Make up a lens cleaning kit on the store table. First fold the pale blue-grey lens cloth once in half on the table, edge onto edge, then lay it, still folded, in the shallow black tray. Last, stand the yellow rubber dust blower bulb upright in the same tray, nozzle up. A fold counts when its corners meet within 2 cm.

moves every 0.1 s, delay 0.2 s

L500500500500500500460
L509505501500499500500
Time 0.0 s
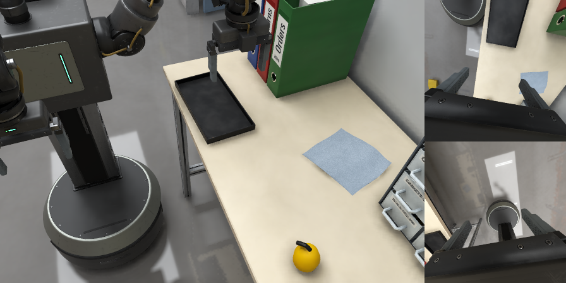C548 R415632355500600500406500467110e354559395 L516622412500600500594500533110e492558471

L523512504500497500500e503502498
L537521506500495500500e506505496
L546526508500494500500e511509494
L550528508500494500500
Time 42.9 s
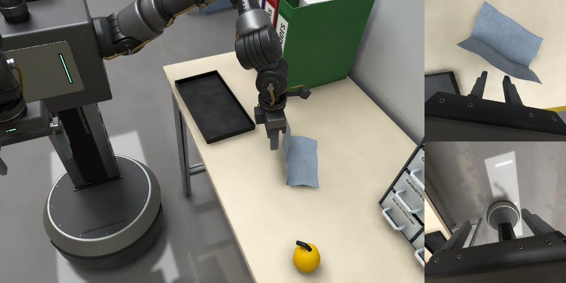C548 R415632355500600500406500467110e354559395 L543675406509599495499495400035e516584465

L502497500503510505500
L501498500502506503500
L500499501
hold
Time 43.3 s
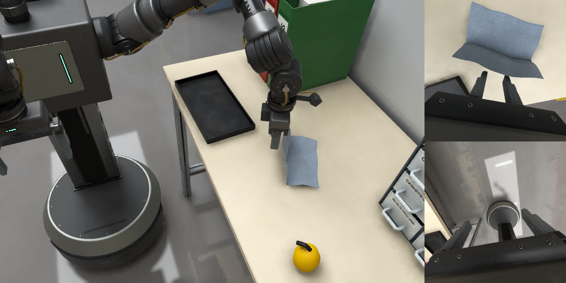C548 R415632355500600500406500467110e354559395 L544674406500600499483499402035e515584460

hold
hold
L500500500500500500540
L500500500500500500540
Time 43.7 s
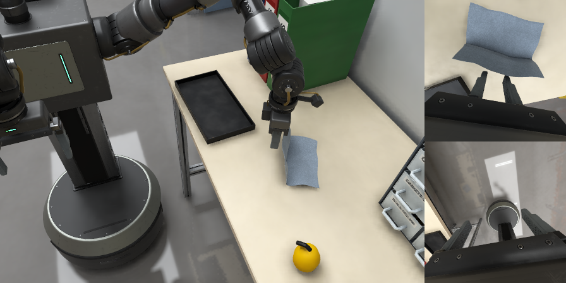C548 R415632355500600500406500467110e354559395 L544674407500600500481500402035e515584460

L499500500500500500540
L499500500500500500540
L499499500500500500540
L500499500500500500528
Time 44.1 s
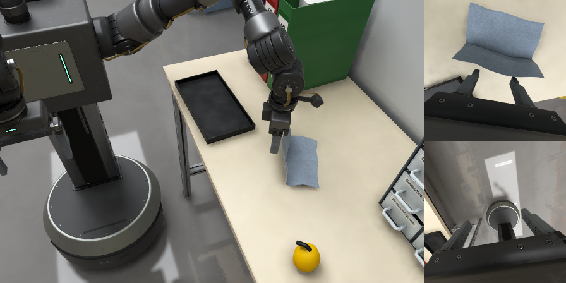C548 R415632355500600500406500467110e354559395 L544674407500600500481500402082e515584460

hold
L500500500
L505501498
L513502495
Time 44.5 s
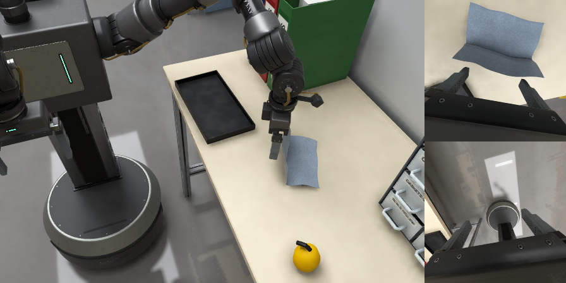C548 R415632355500600500406500467110e354559395 L544674407500600500481500402110e515584460

L520504494
L524505493
L524506494
L524507495
